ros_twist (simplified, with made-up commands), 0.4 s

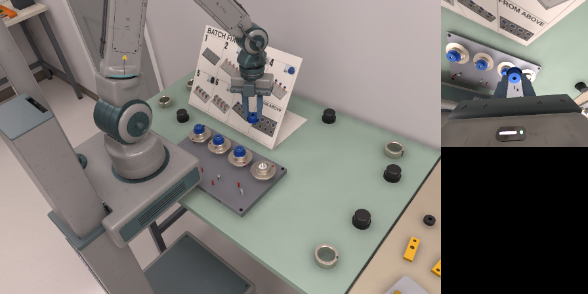R 375 -148 172, -13 -5 -99, 45 -89 -1, 28. Base. Camera -251 -729 850, 47 56 -68, 68 -72 -12

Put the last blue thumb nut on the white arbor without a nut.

twist: {linear: {x: -0.121, y: -0.165, z: -0.132}, angular: {x: 0.02, y: -0.02, z: 1.20}}
gripper: {position: 0.000}
cmd_vel: {linear: {x: 0.000, y: 0.000}, angular: {z: 0.000}}
